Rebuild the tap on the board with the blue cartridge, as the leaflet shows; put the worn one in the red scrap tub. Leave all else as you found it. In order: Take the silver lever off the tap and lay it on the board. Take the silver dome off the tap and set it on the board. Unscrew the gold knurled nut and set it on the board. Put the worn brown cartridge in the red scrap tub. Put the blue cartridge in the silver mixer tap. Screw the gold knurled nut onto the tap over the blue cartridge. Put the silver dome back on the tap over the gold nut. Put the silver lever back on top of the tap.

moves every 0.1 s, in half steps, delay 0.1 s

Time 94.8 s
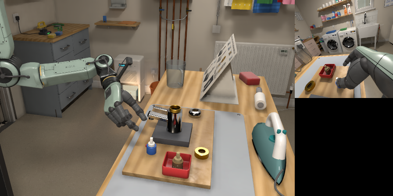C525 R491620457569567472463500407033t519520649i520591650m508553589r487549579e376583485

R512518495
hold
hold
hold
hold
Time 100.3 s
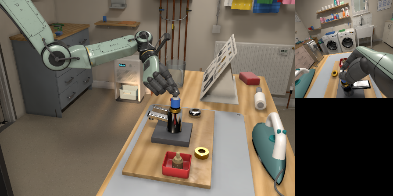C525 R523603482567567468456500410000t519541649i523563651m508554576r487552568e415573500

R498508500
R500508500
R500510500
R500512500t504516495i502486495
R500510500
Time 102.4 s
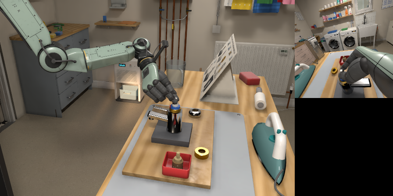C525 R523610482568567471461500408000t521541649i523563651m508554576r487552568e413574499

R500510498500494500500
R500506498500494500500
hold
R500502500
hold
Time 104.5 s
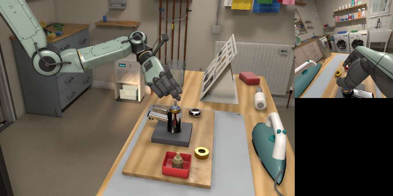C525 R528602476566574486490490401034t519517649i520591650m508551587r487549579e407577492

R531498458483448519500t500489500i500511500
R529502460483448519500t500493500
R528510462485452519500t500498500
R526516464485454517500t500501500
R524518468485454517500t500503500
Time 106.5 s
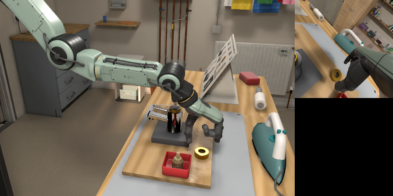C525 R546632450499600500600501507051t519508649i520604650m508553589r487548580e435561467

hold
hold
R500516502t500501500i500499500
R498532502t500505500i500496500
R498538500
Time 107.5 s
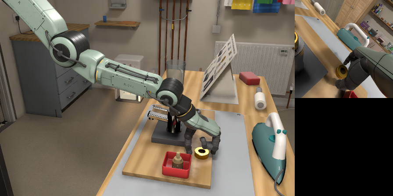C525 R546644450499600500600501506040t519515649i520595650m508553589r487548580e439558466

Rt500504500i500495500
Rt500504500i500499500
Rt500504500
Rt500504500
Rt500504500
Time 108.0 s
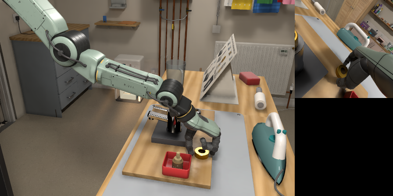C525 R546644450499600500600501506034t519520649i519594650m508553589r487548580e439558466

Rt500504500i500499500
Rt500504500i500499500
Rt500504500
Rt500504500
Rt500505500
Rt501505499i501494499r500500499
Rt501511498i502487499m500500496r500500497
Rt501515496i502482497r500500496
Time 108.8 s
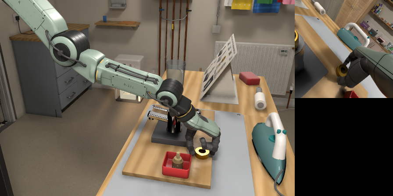C525 R546644450499600500600501506029t519526649i519595650m508553589r487548579e439558466

Rt501513497
R498498500t501514497i502482497m500500496r500500497
Rm500500496r500500497
Rt501513497r500500497
Rm500500496r500501497
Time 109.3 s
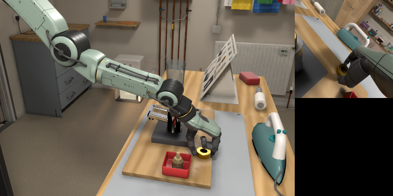C525 R546644450500600500600500506024t520529648i519592650m508553583r487549574e439558466

Rr500501497
hold
R500498502m500500497r500501497
hold
hold
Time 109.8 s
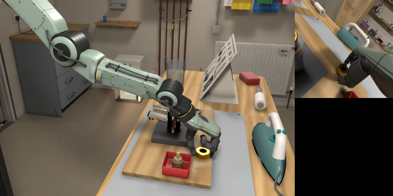C525 R546644450499600500600501506024t520529648i520591650m508553579r487550570e438558466

Rm500501498r500501498
hold
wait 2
R500498498
hold
R500498500
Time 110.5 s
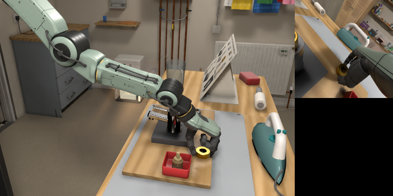C525 R546644450499600500600501506025t520529648i520591650m508554575r487551567e438558466

hold
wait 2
R498480500
R498460502500496500500
R491446513500478500500
R482442525500458500500
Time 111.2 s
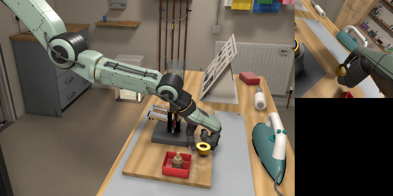C525 R546638450500600500600500510025t520529648i520591650m508554575r487551567e436560466

R478438534502444500500
R476438538502434502500
R477438540502432502500
R477438540502432502500
R474438538502432502500
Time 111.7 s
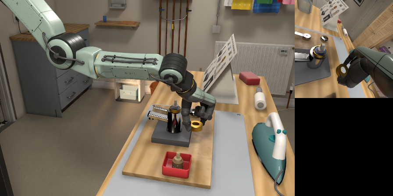C525 R540621460501600499579500562025t520529648i520591650m508554575r487551567e436560464

R475438540502432502500
R474442538502432502500
R476446536502432504500
R476450538502432504500
R475456542500434502500
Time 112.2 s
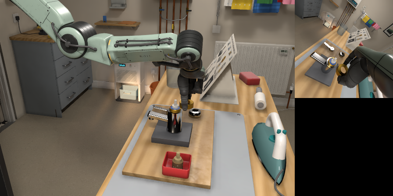C525 R533605470501600500525500597025t520529648i520591650m508554575r487551567e446551463

R467468550500438502500
R464480557500442504500
R475502540500462504500
R489518519500484502500
R496516506502494502500
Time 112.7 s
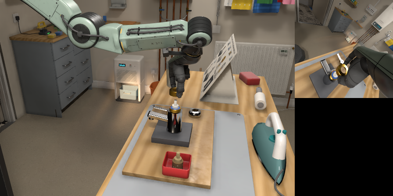C525 R525602482501600499478501597025t520529648i520591650m508554575r487551567e453545470

hold
hold
hold
hold
hold
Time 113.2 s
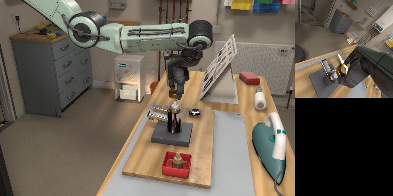C525 R525602482500600500477500597025t520529648i520591650m508554575r487551567e453544469

R500502498
R500504494
R499506492
R500506494
R500508496
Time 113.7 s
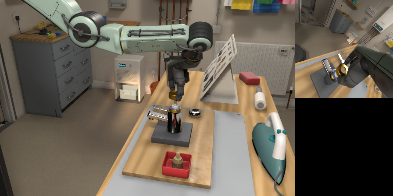C525 R525604481500600500477500597025t520529648i520591650m508554575r487551567e453544469

R500510498
R500510500
R500508500
R500510500
R500510500
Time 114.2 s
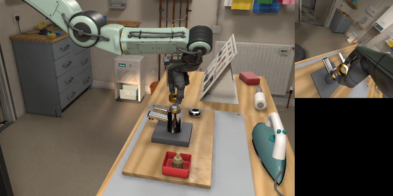C525 R525606481500600500477500597025t520529648i520591650m508554575r487551567e453543469

R500510500
R500508500
R500508500
R500510500
R500510502
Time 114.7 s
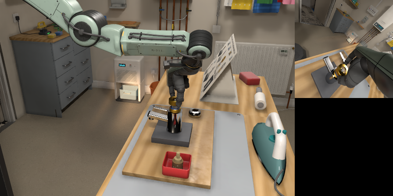C525 R525609481500600500477500597025t520529648i520591650m508554575r487551567e454543469

R500508502
R500508500
R500510500
R500510500
R500508500
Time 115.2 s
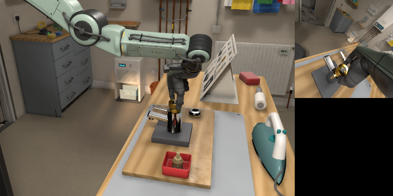C525 R525612481500600500477500597025t520529648i520591650m508554575r487551567e454542469

R500508500
R500510500
R498508500
hold
R500502498
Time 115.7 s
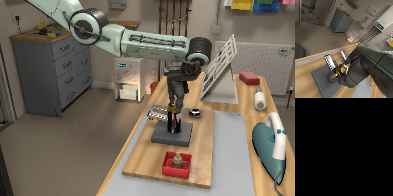C525 R525615481500600500477500597025t520529648i520591650m508554575r487551567e455542468

hold
hold
R500498498500522500500
R500498498500544500500
R498500498500550498500
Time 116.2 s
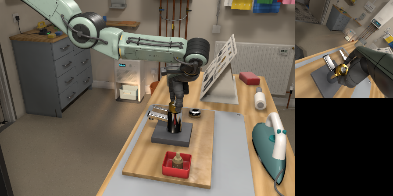C525 R525615481499600500488500599024t520529648i520591650m508554575r487551567e453544468

R500500498500558498500
R500500498500566500500
R500500498500572500500
R500502500500576500500
R500502500500576498500
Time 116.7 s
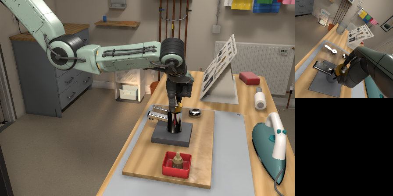C525 R525615481499600500548500588024t520529648i520591650m508554575r487551567e434562470

R500500500500574498500
R500502500500572500500
R500502500498570500500
R500502502498566498500
R500502504500564498500
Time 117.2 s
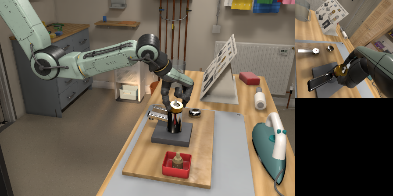C525 R525614480499600500593500536025t519528648i520590650m508554575r487551567e417573477

R500504502500562500500
R502504502498562500500t503515497i501486498r500501500
R502504504498562500500
R502504502498560500500
R504504502498562500500
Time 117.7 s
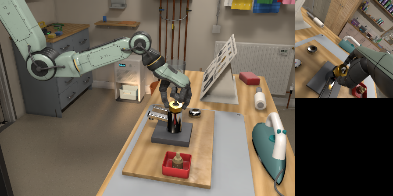C525 R525614481500600501597500477025t519527648i520589650m508554575r487552567e411576483

R504506502498564500500
R504506502498564502500
R502506502498568502500
R502508502498572502500
R502508502498576502500
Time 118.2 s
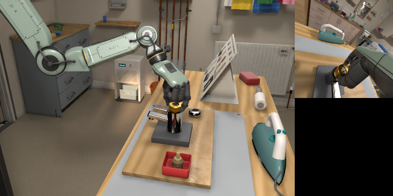C525 R525614481501600501565500424026t518527648i519589650m508554575r487552567e416574489

R502506500498580502500t505516497
R502506500498580504500
R502508500498580504500
R502506500498576504500
R500506500500570504500
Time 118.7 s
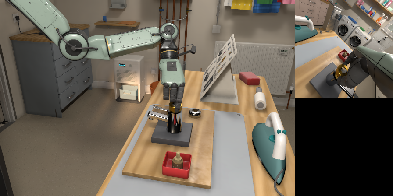C525 R525614481501600500496500400025t519527648i519589650m508554575r487552567e435562496

R500506500500562502500t505517497
R500506500500552504500
R500506500500548504500
R500506500500542504500
R500506498500524504500
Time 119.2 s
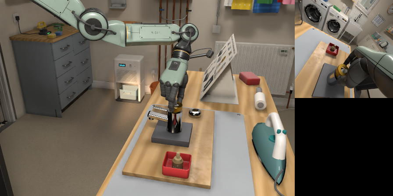C525 R525614481501600500446500416025t520528648i519590650m508554575r487552567e453545497

hold
hold
R496506500t504514498i502486498
R496508504502498502500t502507499i501493499
R497508508500496502500t499500500i500501500
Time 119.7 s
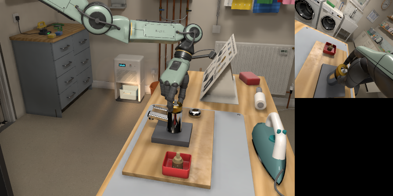C525 R525614481501600500440501420025t521528648i519591650m508554575r487552567e456540497

R497508508500496502500t499499500
R496506506500494502500
R498502502500478502500t499499500i500499500
R498500500500460502500t499498500i500501500
R498500500500452502500t499494500i500505500m500500501r500499501
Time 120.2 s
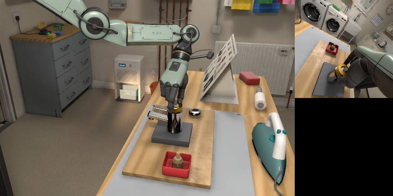C525 R525615482500600500451500413028t520526648i519593650m508554575r487552567e453544497

R498500500500446500500t500491500m500499507r500498506
R500500500500438500500i501502500r500496508
R500502500500432500500t500496500i500499500m500500507r500497508
R498502500500426498500i500498500m500500507r500499506
R498502500500422498500m500500507r500500505
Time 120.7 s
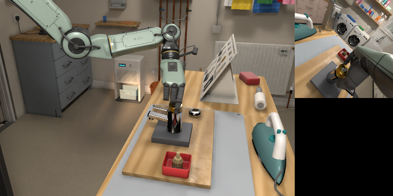C525 R525615482499600500508500400038t519517648i519596650m508553583r487548575e437561497

R498500500500420498500
R500500500500422498500
R500502500500424500500
R500502498502428500500
R500502500502432498500
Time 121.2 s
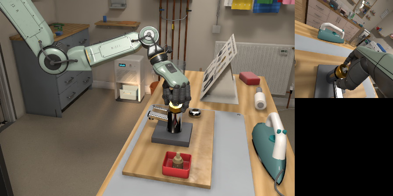C525 R525615482499600499574500432038t519517648i519595650m508553589r487548579e417573490

R500500500502434498500
R500500500502436500500
R500500500502438500500
R502502500502438500500
R502502500502440500500
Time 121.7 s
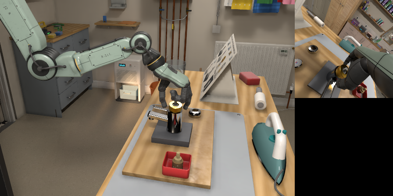C525 R525615482499600499599500488038t519517648i519595650m508553589r487548579e410576484

R502500500504440500500
R500500498504438500500
R500500498502436500500
R502500500502434502500
R500500500502430502500
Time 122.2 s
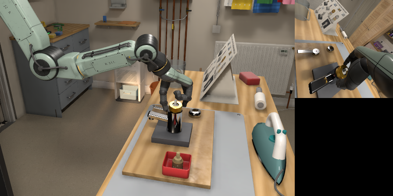C525 R525615482500600499588500547038t519517648i519595650m508553589r487548579e415574478

R500500500502428502500
R500500500502424502500
R502498500502422502500
R502498498502424502500
R500498500500428502500
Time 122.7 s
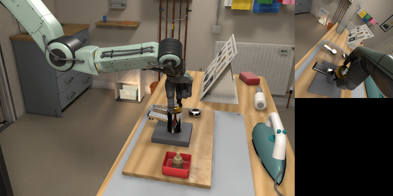C525 R525615482501600499536500593038t519517648i519595650m508553589r487548579e433564471

R498498500500434502500
R500498500500444502500
R500498500500452502500
R500498502500458502500
R500498502500476502500
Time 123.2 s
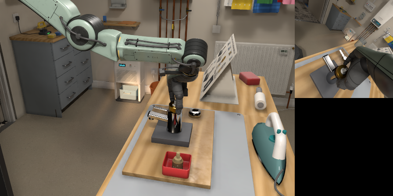C525 R525616482501600500480500598038t519517648i519595650m508553589r487548579e451546469

R500498500
hold
hold
R500496496506506502500
R501492492514512503500
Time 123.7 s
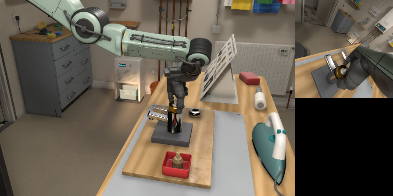C525 R525615482500600501474499597038t519517648i519595650m508553589r487548579e455541469

R501492488518514503500
R499494488518512503500
R500496494510508501500
hold
hold
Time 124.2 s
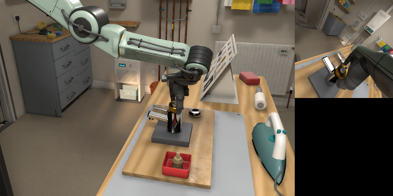C525 R525614480498599513484486598038t519517648i519595650m508553589r487548579e455539464

hold
hold
R500498498
Rt500503500i500496500
Rt500505500i500495500
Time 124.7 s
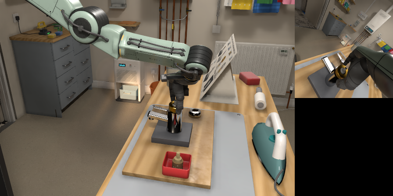C525 R525613480498599513484487598037t519517648i519595650m508553589r487548579e455540464

Ri500495500
Rt500504500i500495500
Rt500503500i500495500
Rt500503500i500499500
Rt500503500
Rt500504500
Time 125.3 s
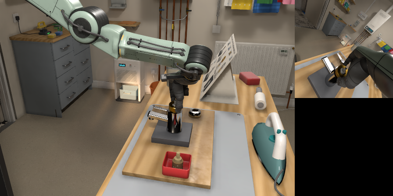C525 R525613480498599513484487598028t519524649i519590650m508553589r487548579e455540464

Rt501502500i501494499
Rt501508499i502487498m500500497r500501497
Rt501514497i502481496m500500496r500500496
Rt501515497
Rt501516497i502482497m500500496r500500497
Rm500500496r500500497
Rr500500497
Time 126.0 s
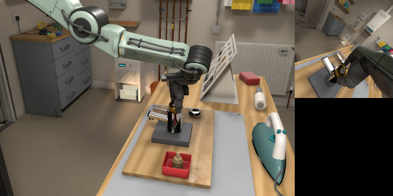C525 R525613481498599513484487598026t519525648i519588650m508553584r487549575e455540464

Rm500500496r500501497
Rm500500496r500501497
hold
Rm500500497r500501497
R500500500498500500500
